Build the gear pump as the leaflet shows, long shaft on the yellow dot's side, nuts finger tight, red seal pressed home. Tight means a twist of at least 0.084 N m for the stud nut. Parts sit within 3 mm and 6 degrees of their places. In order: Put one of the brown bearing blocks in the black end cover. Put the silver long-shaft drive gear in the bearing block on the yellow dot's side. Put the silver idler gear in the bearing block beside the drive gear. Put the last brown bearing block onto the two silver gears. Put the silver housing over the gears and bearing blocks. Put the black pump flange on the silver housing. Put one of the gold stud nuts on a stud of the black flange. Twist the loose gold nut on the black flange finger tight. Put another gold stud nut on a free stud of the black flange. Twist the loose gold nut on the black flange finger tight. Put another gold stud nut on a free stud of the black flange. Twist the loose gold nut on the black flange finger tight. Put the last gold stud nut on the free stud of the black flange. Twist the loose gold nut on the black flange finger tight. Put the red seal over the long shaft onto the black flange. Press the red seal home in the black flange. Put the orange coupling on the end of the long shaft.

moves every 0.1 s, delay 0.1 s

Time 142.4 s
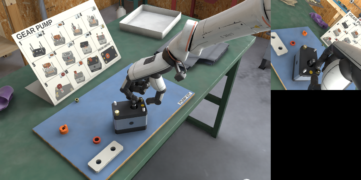C540 R507647416501600498404501527010t525546654i525591657m509562606r486557594l470555585e576528332

R507500510i500496499
R500499502
R491499496i500495499
R491499495
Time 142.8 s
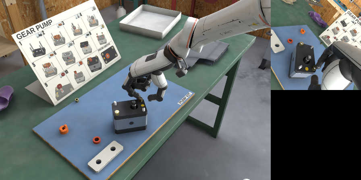C540 R506648418501600498404502527009t524545654i525588657m509562606r486557594l470555585e575529334

hold
Ri500501500
hold
R500500499500498500500
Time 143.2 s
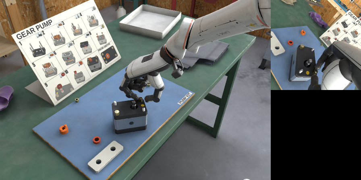C540 R505647417501600498404502527009t524545654i525588656m509562606r486557594l470555585e575529334

R500500499500492500500
R500499500500486500500
R499499500500483500500
R499499499499483500500
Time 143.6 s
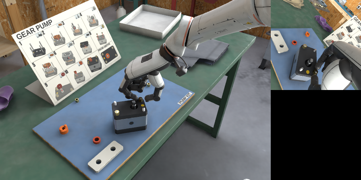C540 R505648417502600499400502506009t524545654i525588656m509562606r486557594l470555585e574530338

R499499499499483500500
R499499500500483500500
R500500500500483500500
R500499500499484500500
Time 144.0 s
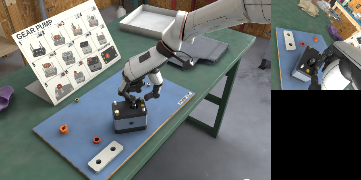C540 R504647417502600500401502483009t524545654i525588656m509562606r486557594l470555585e571533344

R500500500499490500500
hold
R501499499
hold
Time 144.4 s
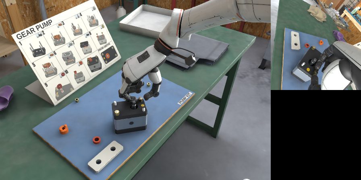C540 R504647418502600499403502474009t524545654i525588656m509562606r486557594l470555585e570534347

hold
hold
R500499499
hold
R500499499
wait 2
Rt500505500i500495500
R500499499
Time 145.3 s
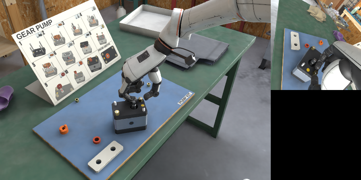C540 R504647417502600499403502475005t524547654i525585657m509562606r486557594l470555585e570534347

Rt500504500i501495500
Rt500503500i501495500
Rt500498500i501495500
Ri500495500
